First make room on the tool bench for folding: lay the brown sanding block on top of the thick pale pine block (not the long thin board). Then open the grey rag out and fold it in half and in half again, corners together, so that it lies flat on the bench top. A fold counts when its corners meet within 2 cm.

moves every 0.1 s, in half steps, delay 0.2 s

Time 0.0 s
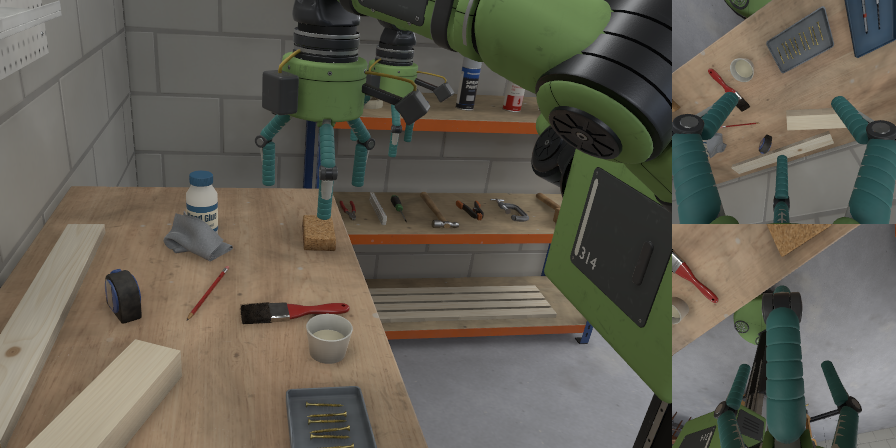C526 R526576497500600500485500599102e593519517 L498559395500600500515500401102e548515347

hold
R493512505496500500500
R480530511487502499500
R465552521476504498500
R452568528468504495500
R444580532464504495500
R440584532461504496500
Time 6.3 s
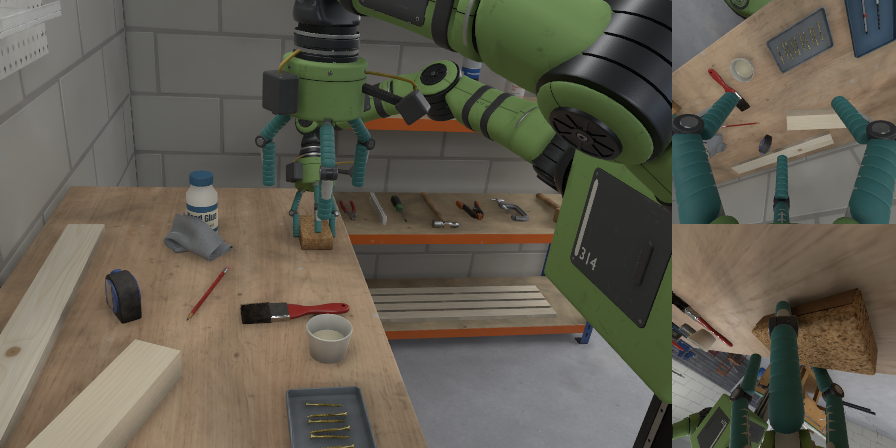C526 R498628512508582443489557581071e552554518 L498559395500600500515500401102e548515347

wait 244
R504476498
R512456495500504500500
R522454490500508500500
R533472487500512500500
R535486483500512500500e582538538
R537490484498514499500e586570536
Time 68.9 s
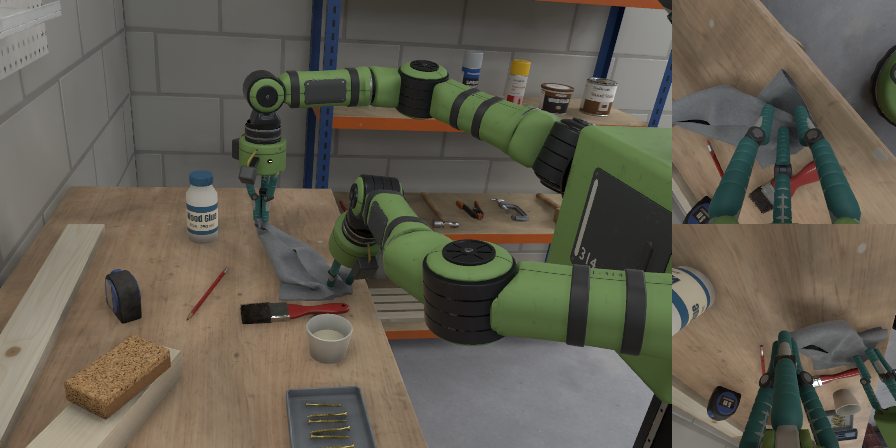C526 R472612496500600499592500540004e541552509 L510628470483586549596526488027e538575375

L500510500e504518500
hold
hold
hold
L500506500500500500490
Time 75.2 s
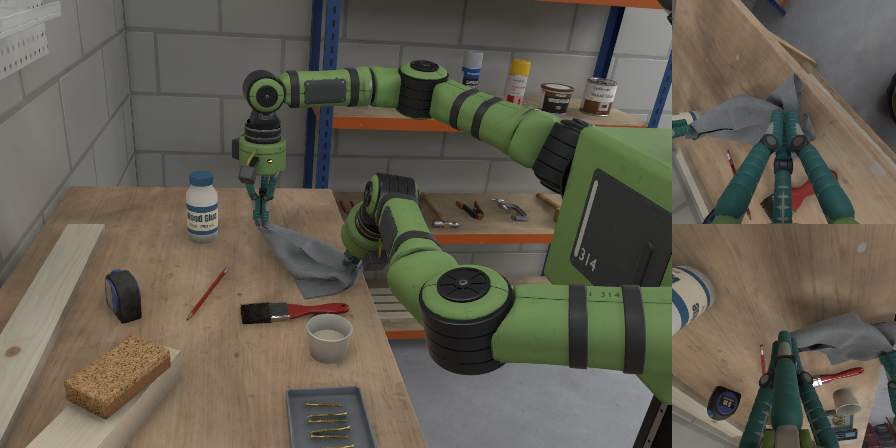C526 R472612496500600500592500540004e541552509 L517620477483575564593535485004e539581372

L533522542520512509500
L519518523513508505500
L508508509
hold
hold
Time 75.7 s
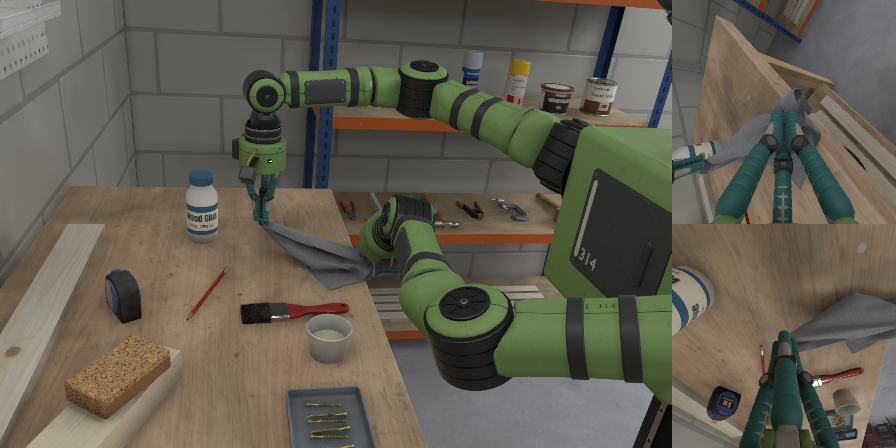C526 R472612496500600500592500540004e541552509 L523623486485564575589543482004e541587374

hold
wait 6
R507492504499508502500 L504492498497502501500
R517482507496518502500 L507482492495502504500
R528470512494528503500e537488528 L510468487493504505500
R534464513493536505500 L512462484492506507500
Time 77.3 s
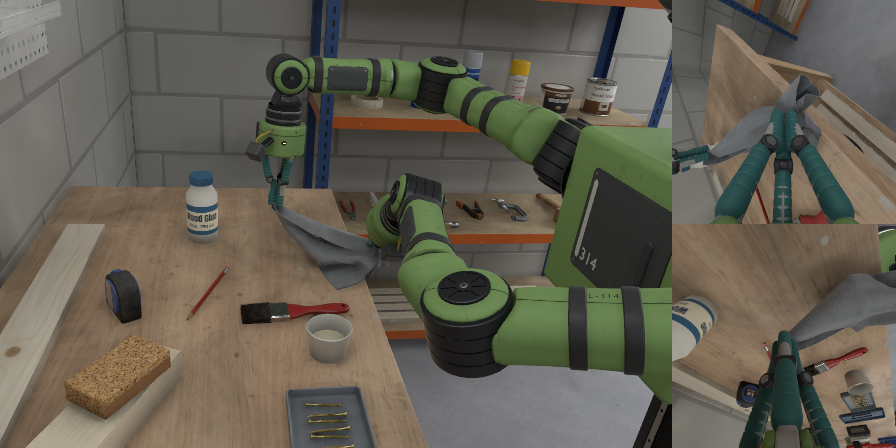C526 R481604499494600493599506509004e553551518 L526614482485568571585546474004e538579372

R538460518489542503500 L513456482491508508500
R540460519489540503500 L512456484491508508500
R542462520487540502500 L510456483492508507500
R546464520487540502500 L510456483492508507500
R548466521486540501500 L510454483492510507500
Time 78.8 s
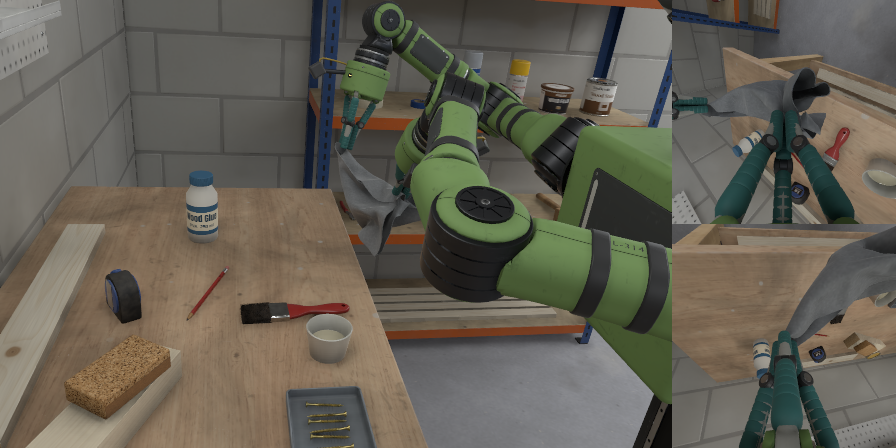C526 R512579513476594477563497422004e584565529 L533584471486579560568552449004e535555369

R552488518481536496500 L503474488493508508500
R548492516483532497500e542520499 L502476489493508508500
R539500513486526496500e548496500 L501482494
R528502512490518497500e557470501 L500488496498504503500
R517496507495512497500e557448501 L500492496499504502500
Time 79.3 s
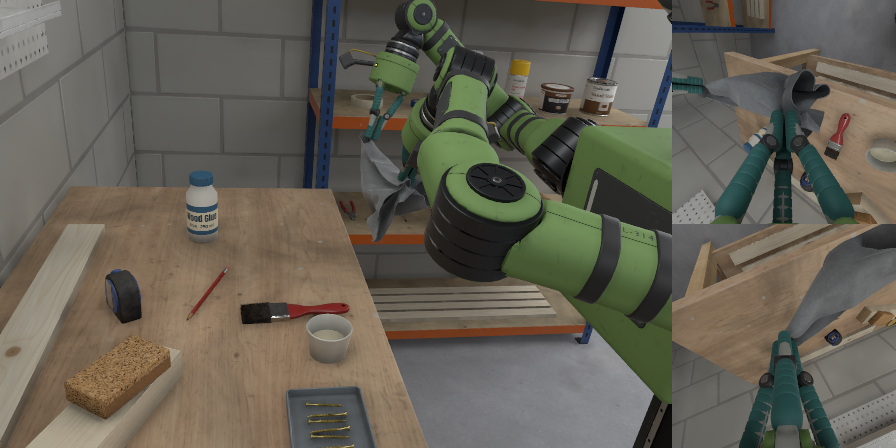C526 R523576518470591472538484409004e594570529 L534577468485581557562553441004e536550369

R508492502e539454500
R503494499
hold
hold
hold
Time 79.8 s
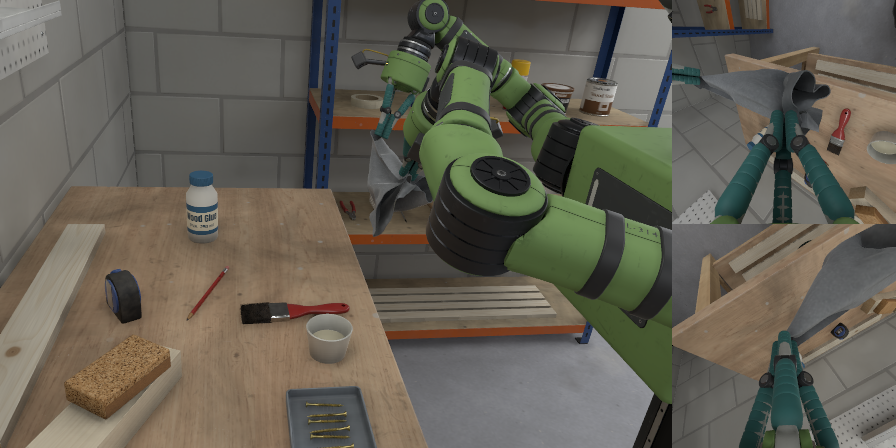C526 R527575519470591471531481407004e601562529 L534576467485581557560553440004e536550368

L500500500499500502500
hold
hold
hold
hold
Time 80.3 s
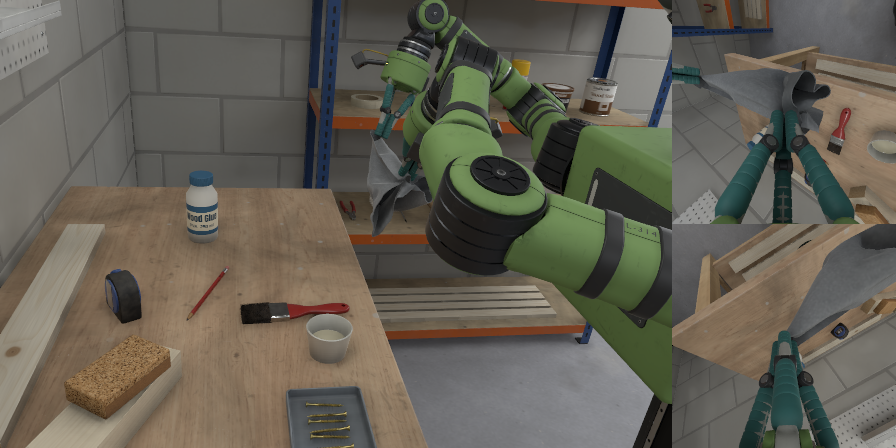C526 R527575519470591471531481407004e601562529 L534576467485581557560553440004e536550368

hold
hold
L500500500500500500536
hold
hold
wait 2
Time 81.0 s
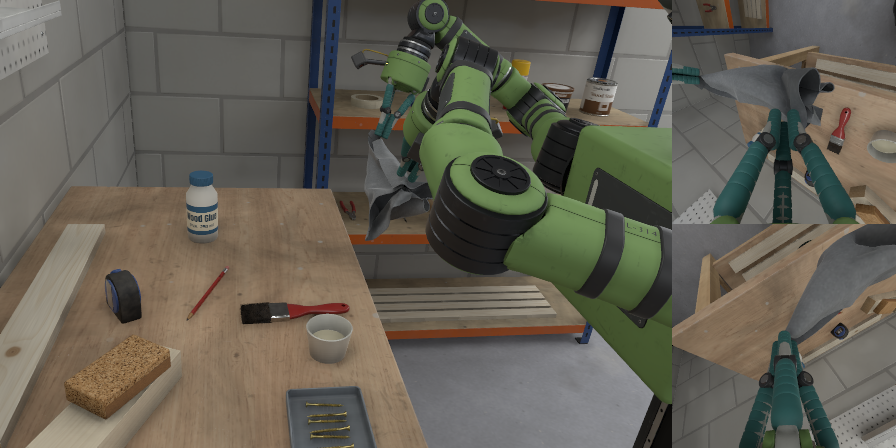C526 R527575519470591471531481407004e601562529 L534576467485581556559553440028e536550368

hold
hold
hold
R501498498 L501500498
R503492495504492505500e506492501 L504498489497502501500
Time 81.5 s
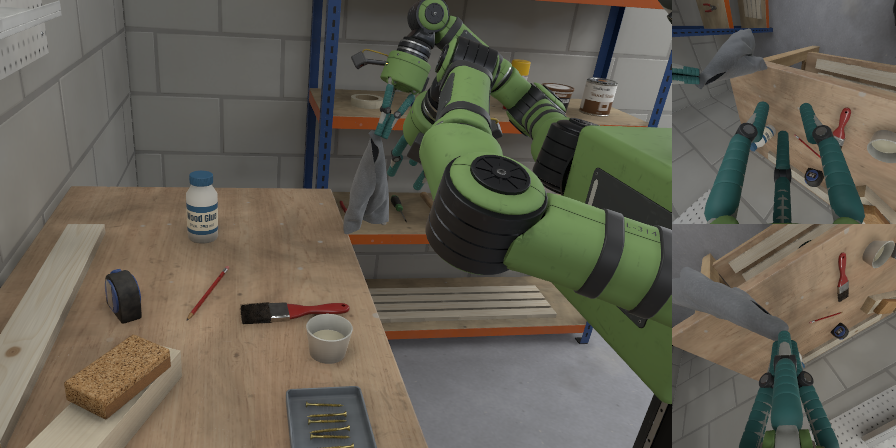C526 R527575519470591471531481407004e601562529 L534576467485581556559553440040e536550368

R504484489509484508500e509488501 L507496476496504502500
R507476481514474512500e510482499 L509494464495506504500e494500478
R510470475515468513500e508480498 L512496456494508506500
R511468474517464514500e511480497 L510496450492510507500
R508466474519464515500e508480498 L510496450492510507500
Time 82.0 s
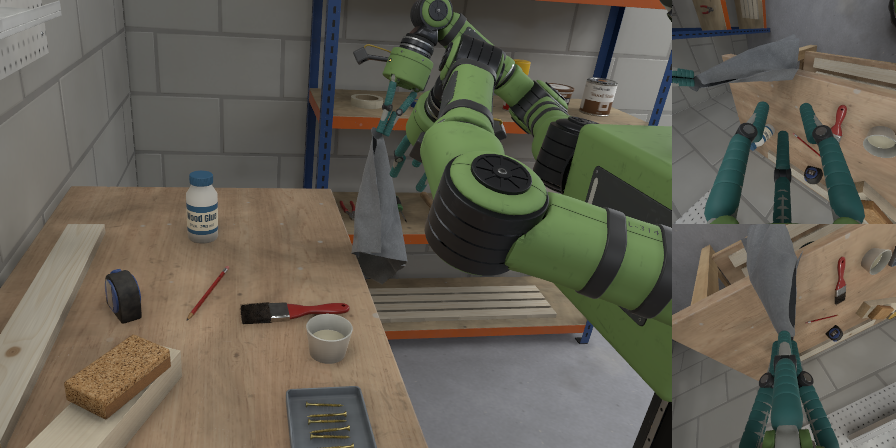C526 R527572516468591473542488410004e603560529 L535575463485582555557553437040e535549364

R507466472519464515500e504478498 L510498450490510506500
R505464471520464514500e501478498 L510500450492510507500
R504462465520464509500e488478500 L507504451491514508500
R501460462522464506500e471476502 L505508452491516508500
R496460459523464504500e457478503 L504514454489518507500
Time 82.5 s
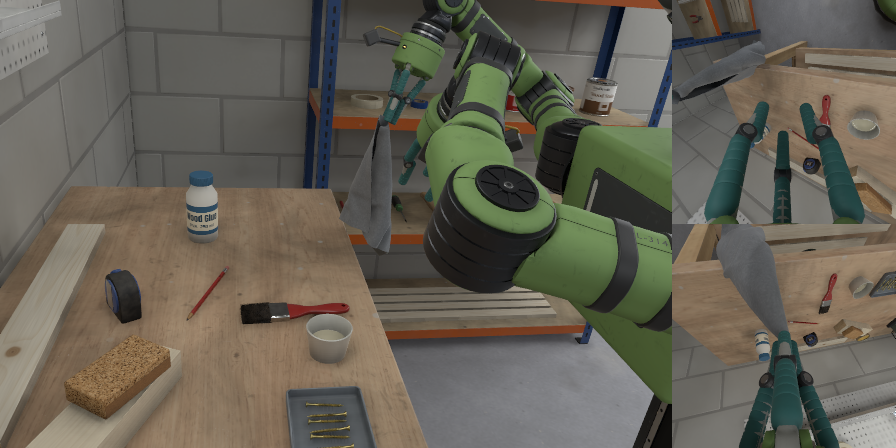C526 R529564510465591477566507425004e604555528 L537574452484585551549552430040e534549356

R493460457524464502500e443478502 L502518453489518507500
R493462457524464502500e433482500 L502518453489518507500
R495462458524464502500e429486498 L501516454489518507500
R496466463522468501500e440480495 L501514459489516507500
R497470468518472501500e472466493 L502514464492514507500
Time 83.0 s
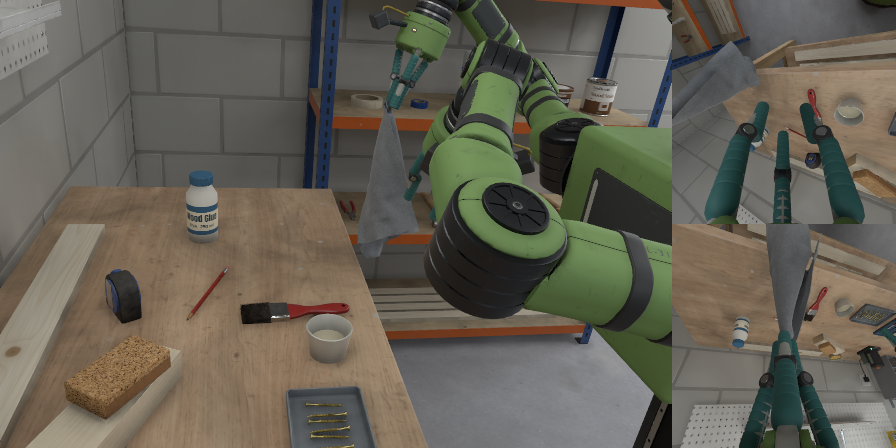C526 R528555501468594485584521450004e591550529 L538578441485587546535548420040e533550348

R496472470515474502500e497448489 L503512467492512507500
R498472464517472503500e522426482 L501514466492514507500
R497474457521466503500e528414475 L500514463492518507500
R497482454522462501500e528418472 L499518462492520507500
R498490452521462500500e520432473 L500518463492520507500
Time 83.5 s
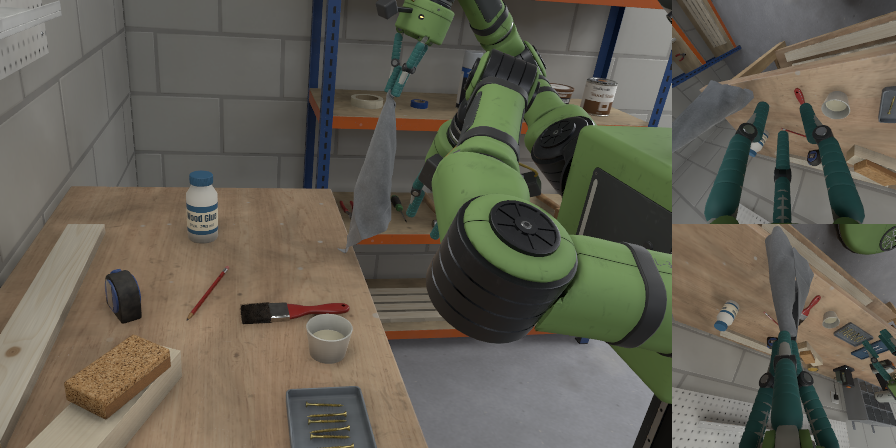C526 R528548493470595492592527474004e590537526 L538581433485590542523544413040e533551342

R498498455521462500500e511448476 L498518467492520507500
R500500456520462502500 L498518471492520507500
R501500459520460502500 L498518471492520507500
R502500457519462499500 L499518469492518507500
R501500459519464499500 L501516470493518505500
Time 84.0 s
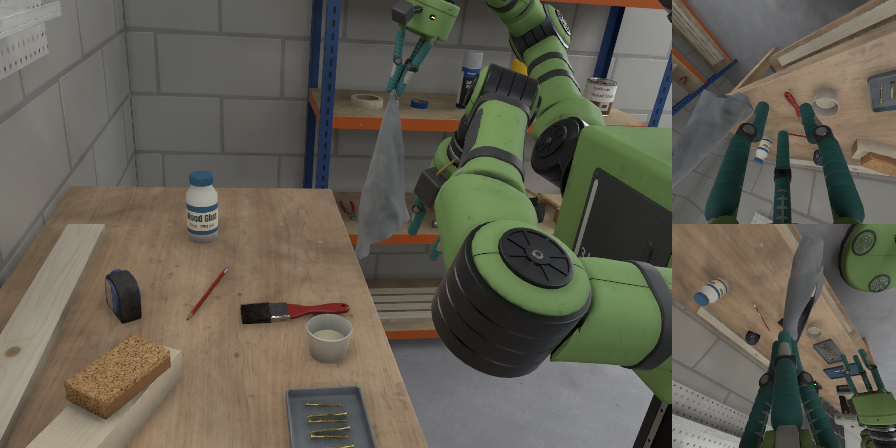C526 R527547483470595500595530507004e592525520 L538585425487591538506539408040e534553336

R500500463516468500500 L499516474494516506500
R500500472512474500500 L498512480495514504500
R499500481509482501500 L498508487495510504500
R499500490504490500500 L500504493
R500500496
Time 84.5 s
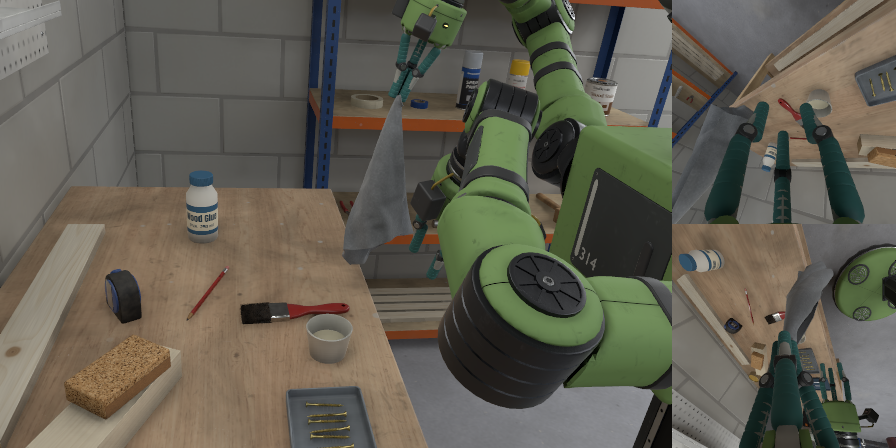C526 R527547474470595505590526535004e591519516 L538588419488593536492535407040e534555332

hold
hold
hold
hold
hold
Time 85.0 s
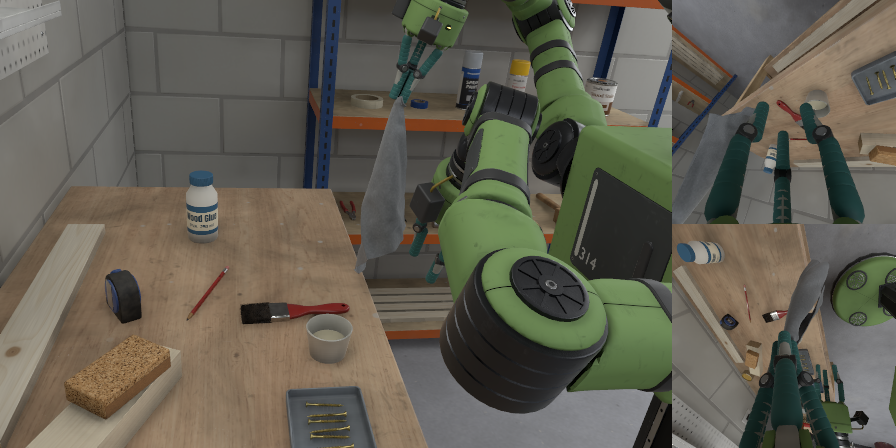C526 R527547473470595506589526538004e591518516 L538589418487593535491534406040e534555332

hold
hold
hold
hold
hold
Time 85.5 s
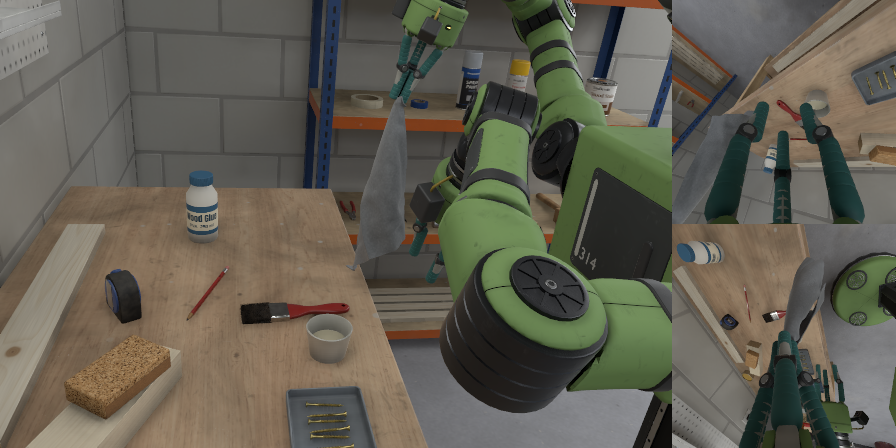C526 R527547473470595506589526538004e591518516 L538589418487593535491534406040e534555332

hold
hold
hold
hold
hold
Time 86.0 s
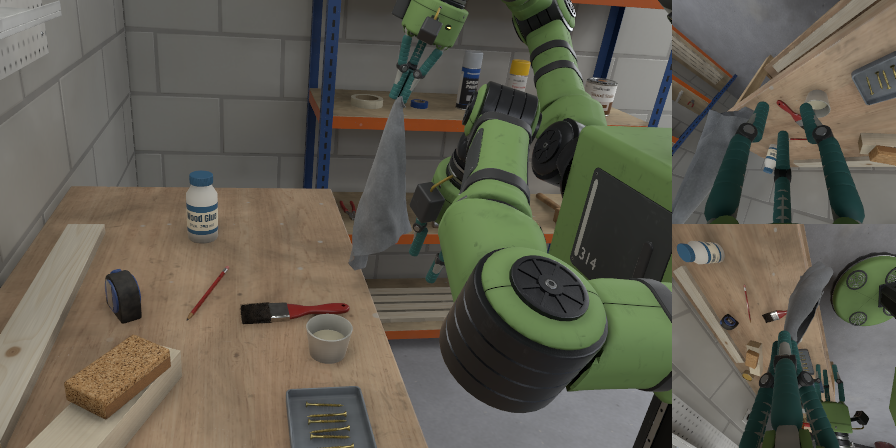C526 R527547473470595506589526538004e591518516 L538589418487593535491534406040e534555332

hold
hold
hold
hold
hold
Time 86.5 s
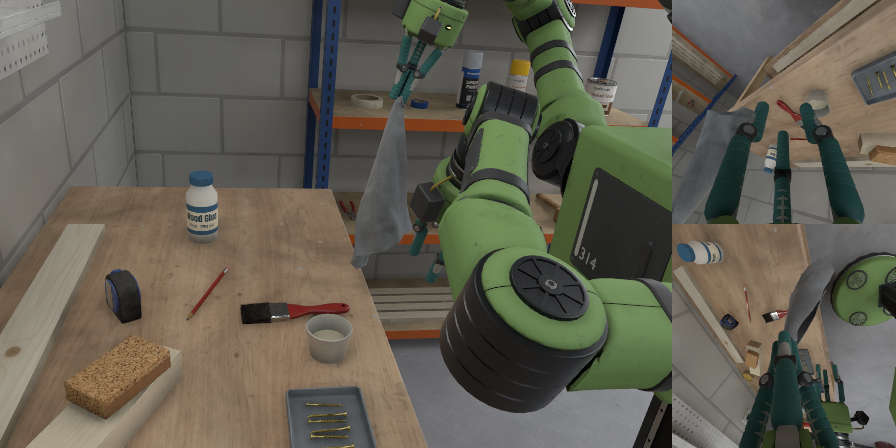C526 R527547473470595506589526538004e591518516 L538589418487593535491534406040e534555332

hold
hold
hold
hold
hold
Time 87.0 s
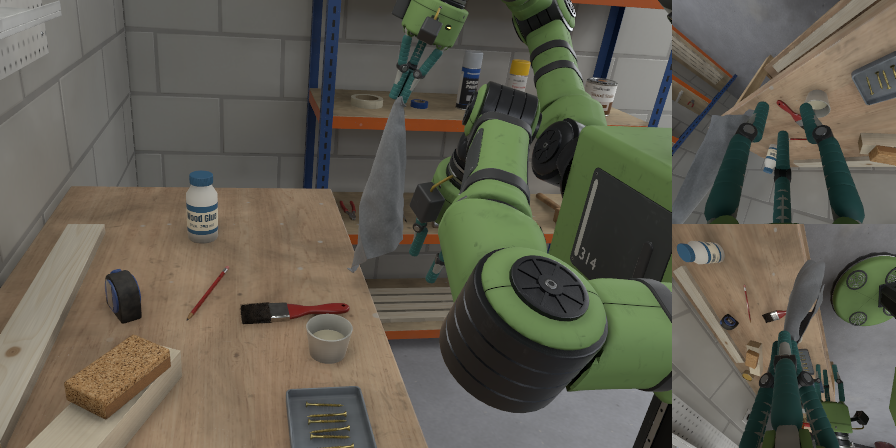C526 R527547473470595506589526538004e591518516 L538589418487593535491534406040e534555332

hold
hold
hold
hold
hold
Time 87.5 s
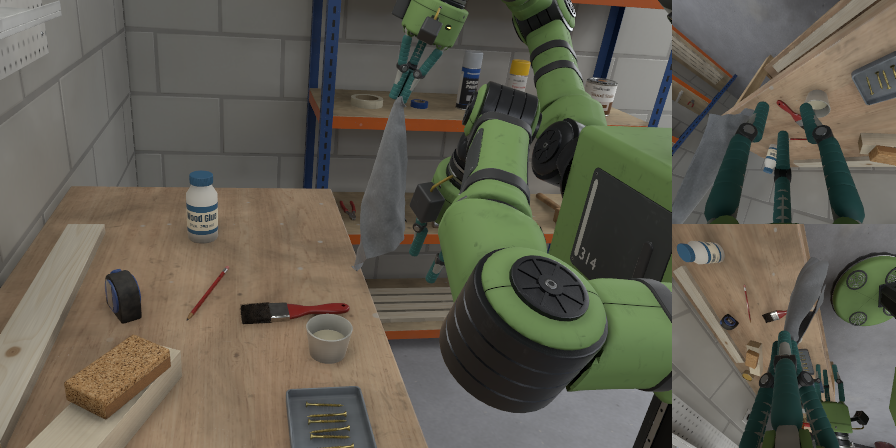C526 R527547473470595506589526538004e591518516 L538589418487593535491534406040e534555332

hold
hold
hold
hold
hold
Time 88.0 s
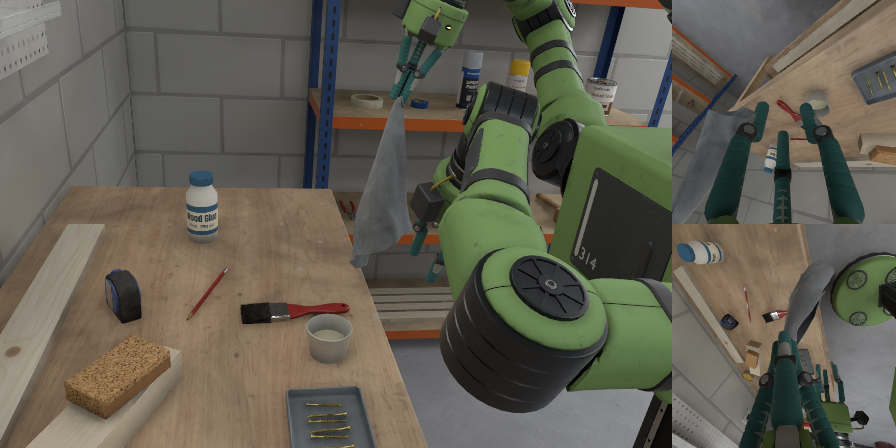C526 R527547473470595506589526538004e591518516 L538589418487593535491534406040e534555332

hold
hold
hold
hold
hold
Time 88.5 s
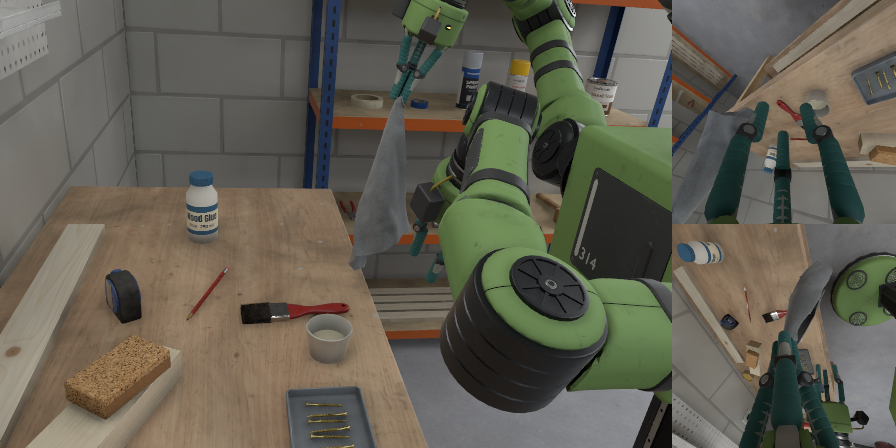C526 R527547473470595506589526538004e591518516 L538589418487593535491534406040e534555332

hold
hold
hold
hold
hold
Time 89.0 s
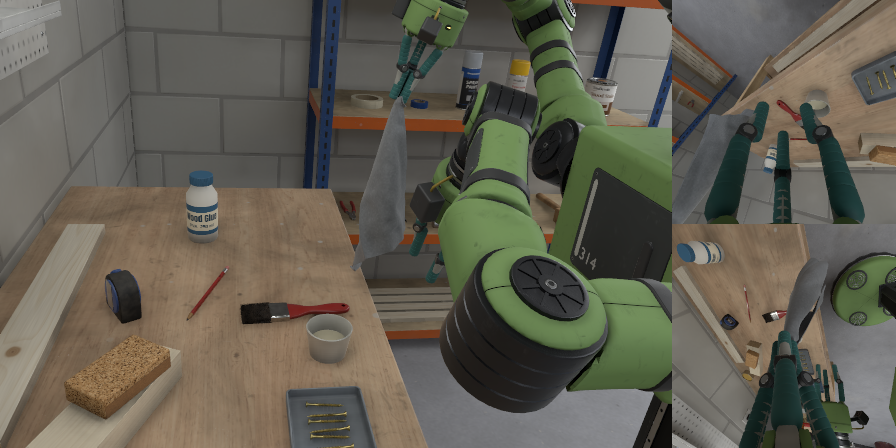C526 R527547473470595506589526538004e591518516 L538589418487593535491534406040e534555332

hold
hold
hold
hold
hold
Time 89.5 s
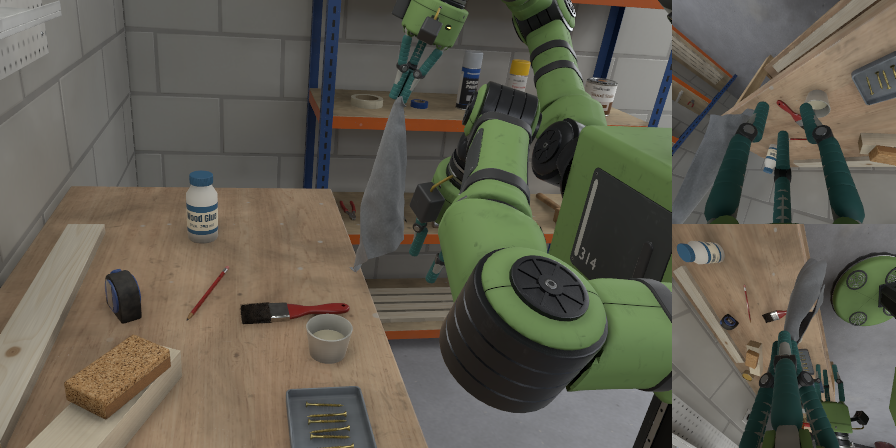C526 R527547473470595506589526538004e591518516 L538589418487593535491534406040e534555332

hold
hold
hold
hold
hold
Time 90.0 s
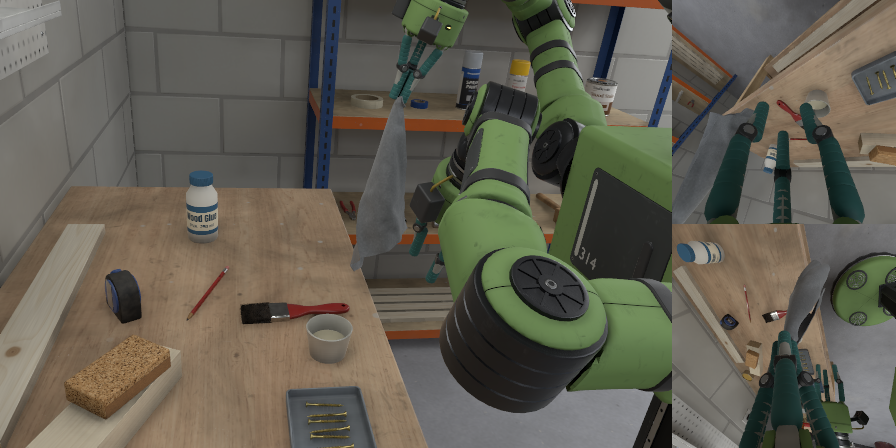C526 R527547473470595506589526538004e591518516 L538589418487593535491534406040e534555332

hold
hold
hold
hold
hold
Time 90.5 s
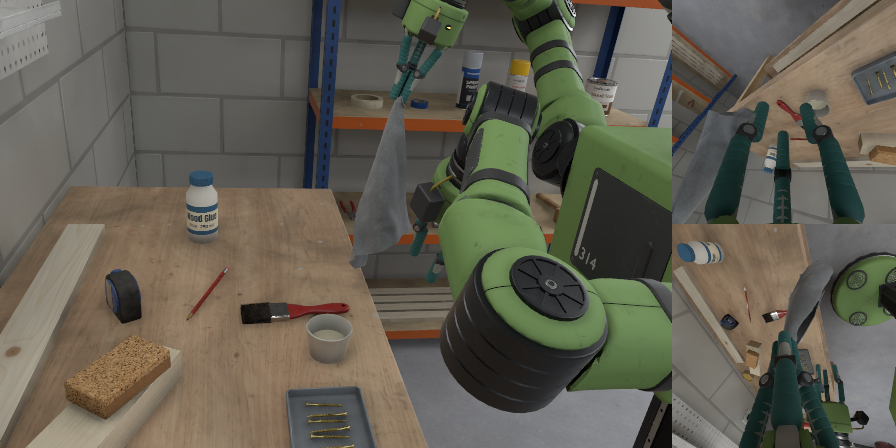C526 R527547473470595506589526538004e591518516 L538589418487593535491534406040e534555332

hold
hold
hold
hold
hold
hold
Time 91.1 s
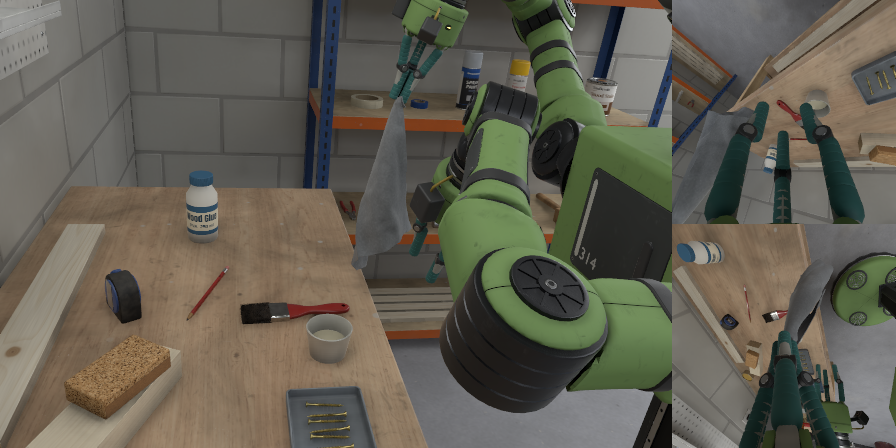C526 R527547473470595506589526538004e591518516 L538589418487593535491534406040e534555332

hold
hold
hold
hold
hold
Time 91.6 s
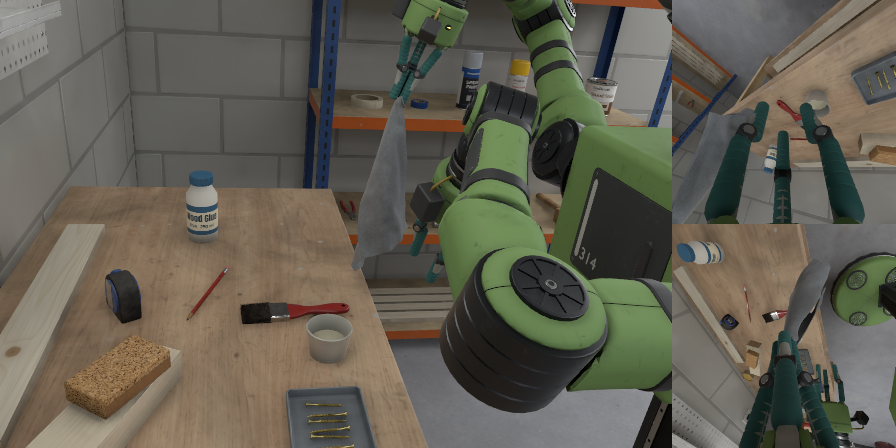C526 R527547473470595506589526538004e591518516 L538589418487593535491534406040e534555332

hold
hold
hold
hold
R489498475499502502500 L500500500501494498486
R481498450497504501500 L499500497503490495500
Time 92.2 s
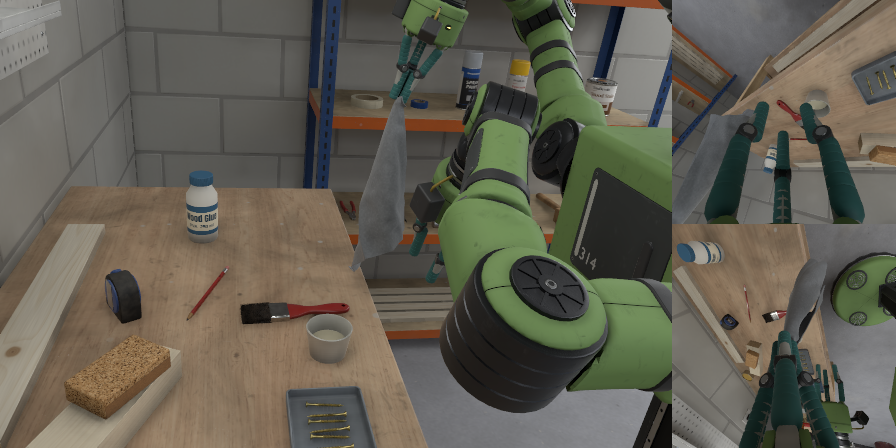C526 R527547473470595506589526538004e591518516 L538589418487593535491534406040e534555332

R472498428496506500500 L500500496504486493500
R470500420496506500500 L500500493504484493500
R463506428495506501500 L499502495504480493500
R459516444493506500500e455474467 L498502499503476490500
R452534475495504497500e442502492 L498504503504474489500
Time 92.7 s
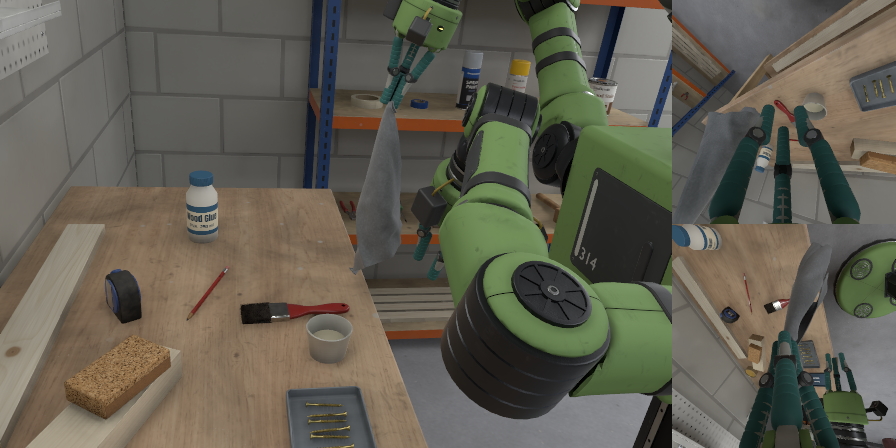C526 R521547459470595505590527533004e586507506 L538589418488593536503536407026e535555331

R448550507499502495500e443518506 L495504509506472490500
R444562530501500494500 L491506511506472490500
R445566540501500494500 L491508511506470490500
R447570543501500494500 L495510513507470488500
R447572543501498494500 L495514516507470488500
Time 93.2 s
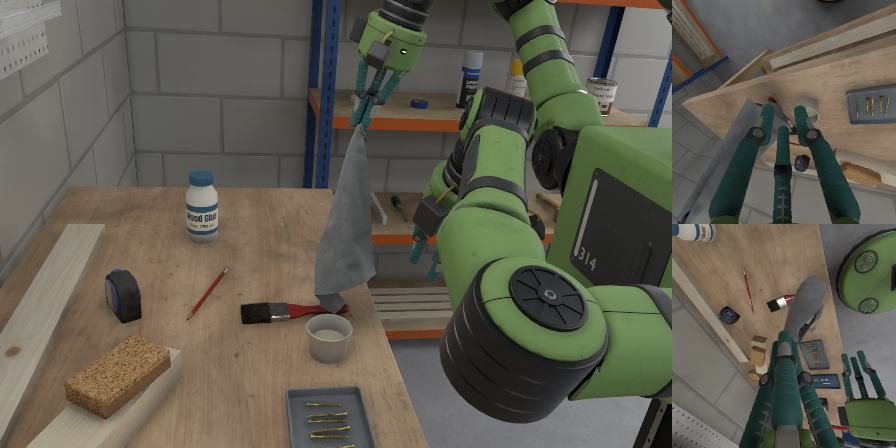C526 R510558460474596505592524531004e575509506 L537590419488592537526539411026e535556331

R447578543502498492500 L493518519509470489500
R445580542501498491500 L491520523509468489500
R445582542501498491500 L491520523510468487500
R445580542501498491500 L493520524508468486500
R447580543501498491500 L494520522508468486500
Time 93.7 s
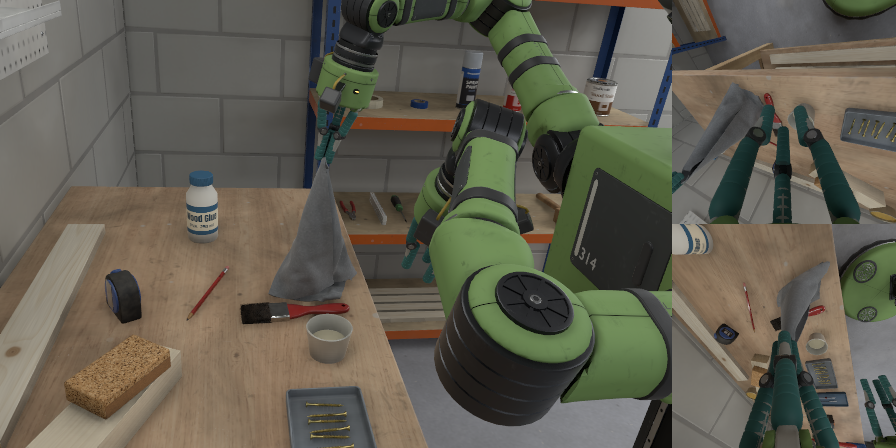C526 R498575470480598505593517532004e565515508 L535593423487591540550541424026e534559334

R447578543501496491500 L493520524510468487500
R446578545501496491500 L491520527510468487500
R444574544499494490500 L490520529510468487500
R445572542498494492500 L488520532508468486500
R445568542498492492500 L487520534508466486500
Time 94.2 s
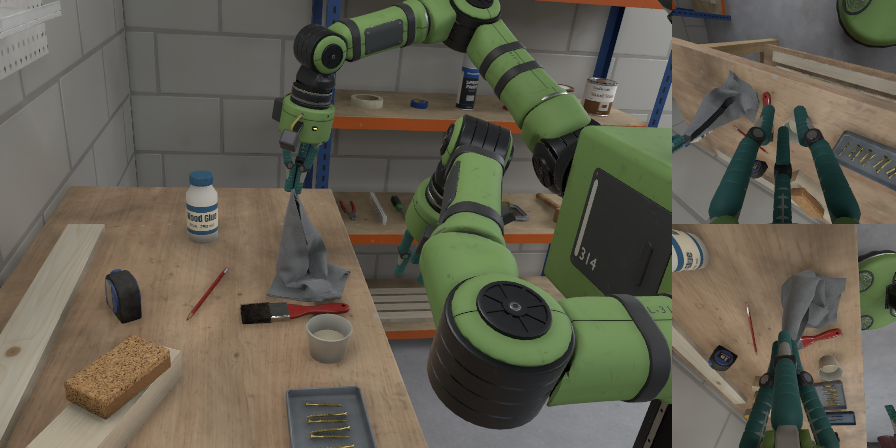C526 R485593480488599504593509535004e554522507 L533598429486590542572539442026e533564338

R445568542498492492500 L490520538509468484500
R445566542496492491500 L488518537511468485500
R448566542496492491500 L488518537511468485500
R449562540497492494500 L487518534510470487500
R455552534499494495500 L490516529506474490500
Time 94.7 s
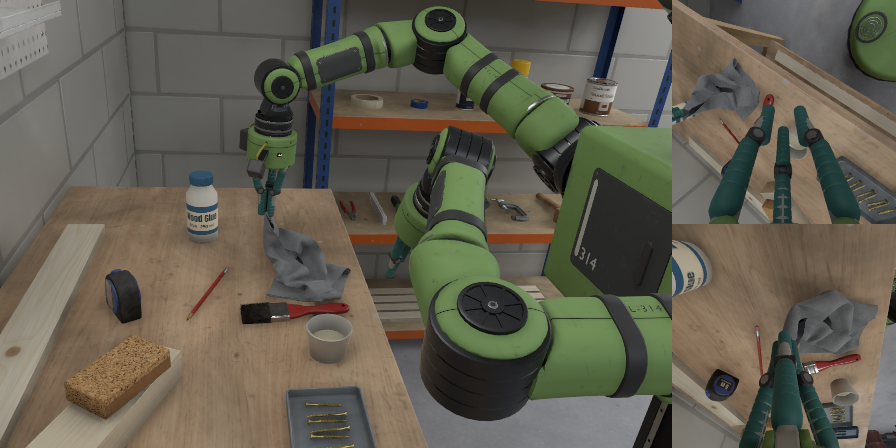C526 R473609490496600501591503540004e541532502 L531603437485588545588532465026e533568344

R466540527498496496500 L493512524505480491500
R480524514499498497500
R493510505500498500500
L500500500
hold
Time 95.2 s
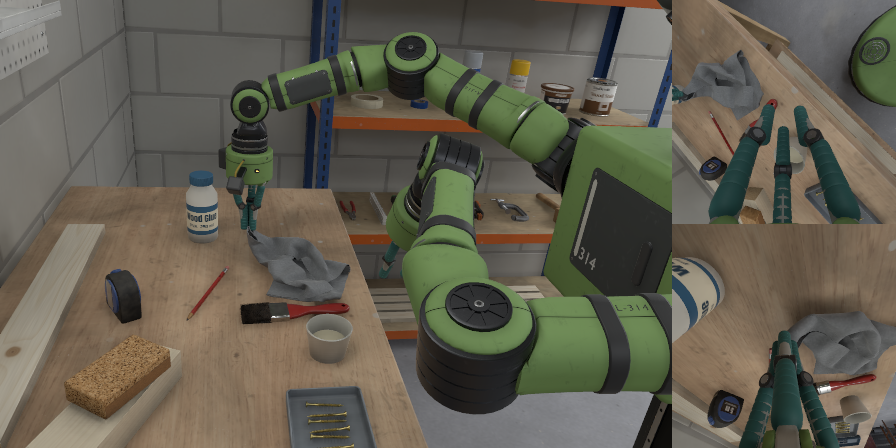C526 R466617495500600500590500543004e534541498 L529605442485588546594528479026e533570348

hold
hold
L481510517503498499500
L460520533505496499500
L439532553505496499500
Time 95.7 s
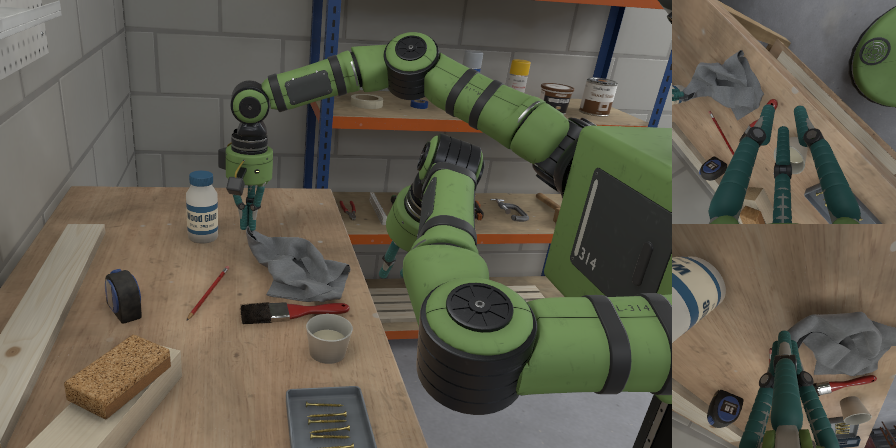C526 R466617495500600500590500544004e534540498 L528605443484587546594528479026e533570348

L425538565508496498500
L416542574510496499500
L413546574510496499500
L423556566507496500500
L435564557504496500500
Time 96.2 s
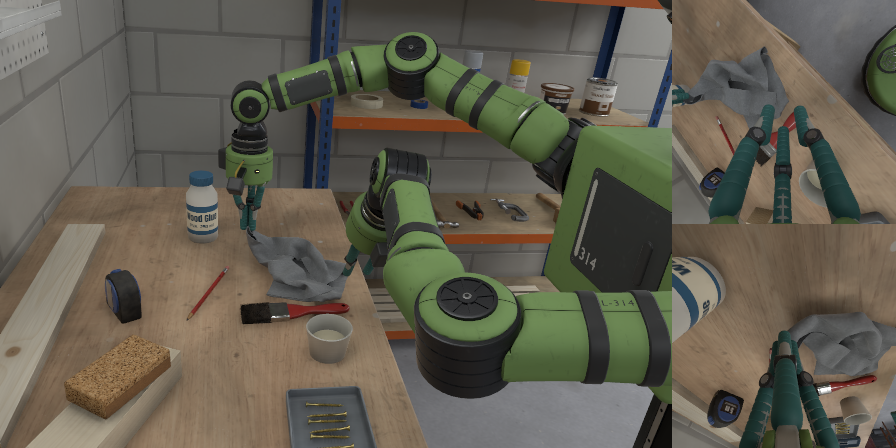C526 R466617495499600500590500544004e534540498 L512614457485585551595527483026e535575360

L453562542
L466552531
L481532517
L492516507
hold
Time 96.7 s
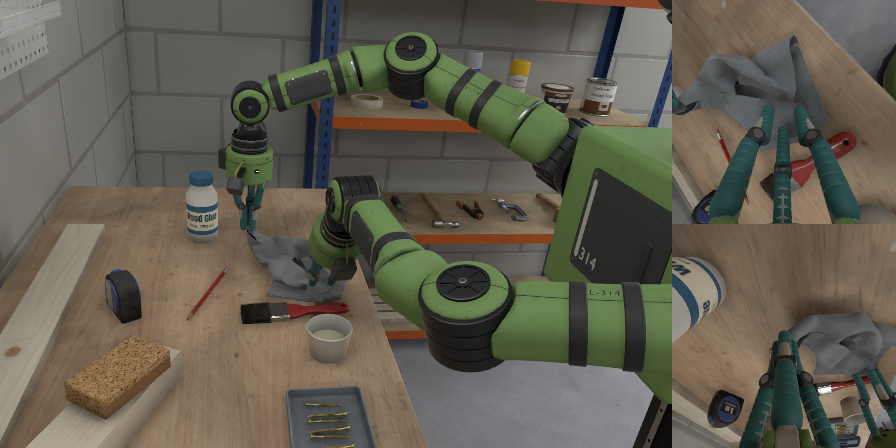C526 R466617495499600500590500544004e534540498 L501626466484584552595527485026e539580373

L500500500502500501500
hold
L500500500
L500504500
L500508500
L500512500
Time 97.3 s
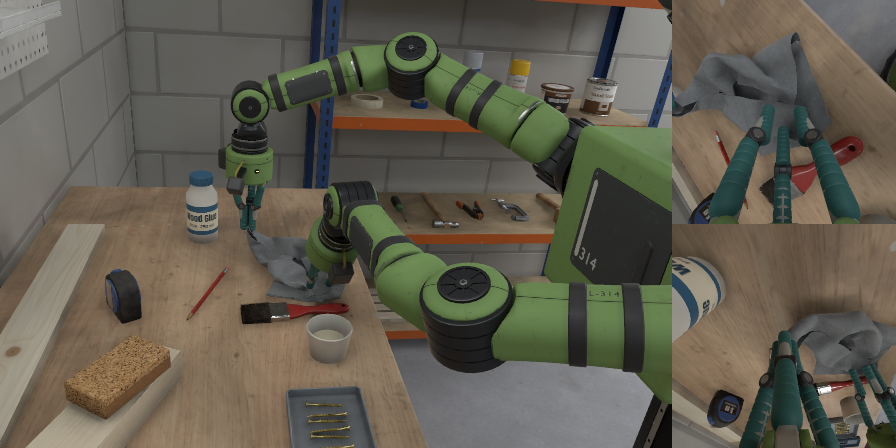C526 R466617495500600500590500544004e534540498 L501627466484584552595527486026e539580372

L500514500
L500514500
L502514501
L500518500
L500522500
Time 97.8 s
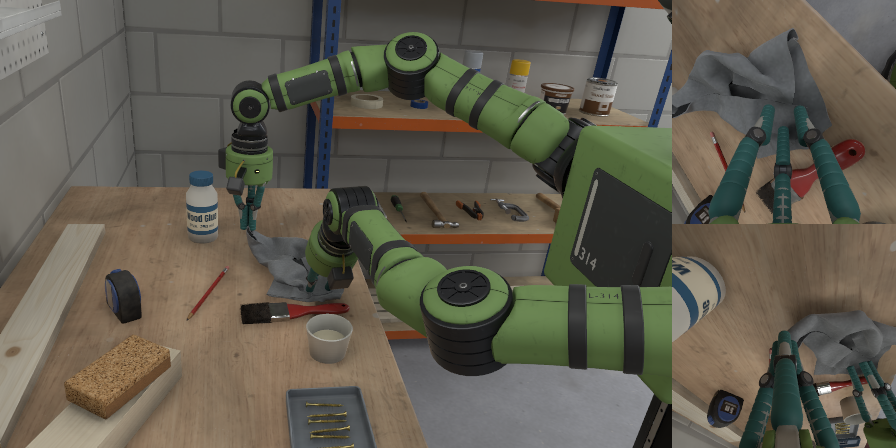C526 R467617495500600500590500544004e534540498 L501629467484583553595528486026e539581373

L500500500
hold
hold
L499502502
hold
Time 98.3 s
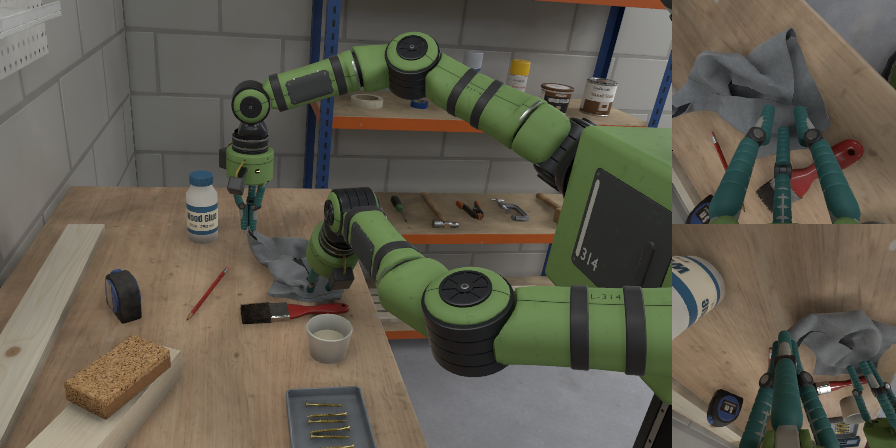C526 R466617495500600500590500544004e534541498 L501629467484584552595528486026e539581373

hold
L500502500500500500474
hold
L499506502
hold
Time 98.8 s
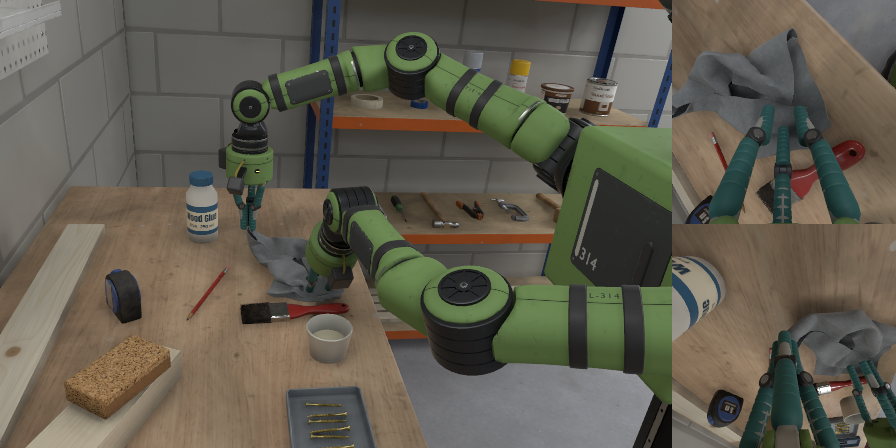C526 R466617495500600500590500544004e534540498 L501629467484584552595528486022e539581373

L500504504
L499504502
hold
hold
L500500500
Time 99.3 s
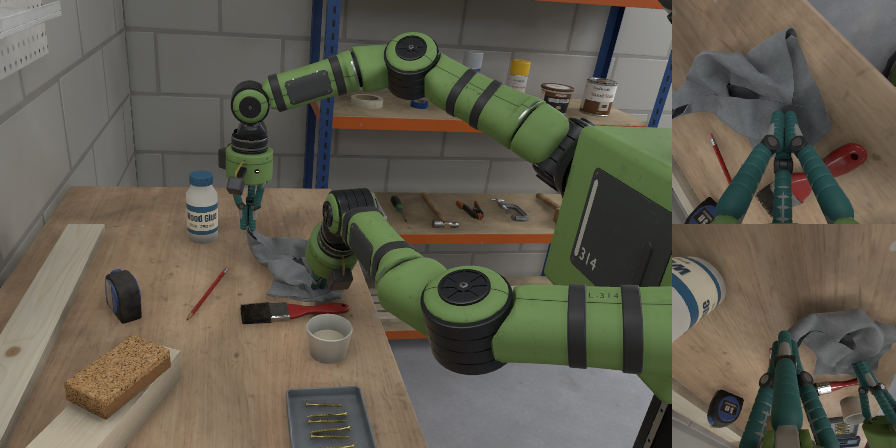C526 R466617495500600500590500544004e534540498 L501630467484584552595527486002e539582373

hold
L499500502500500500523
L499494502
L500486500502500501500
L500486500
L501482503
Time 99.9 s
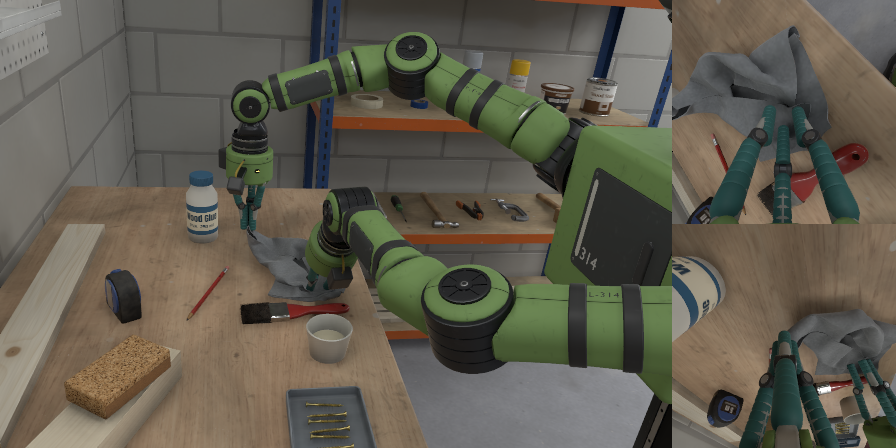C526 R467617495499600500590500544004e534540498 L501629467484583553595528486024e539581373

L501490503
L502502504
L502512501
L500514500
L498514499
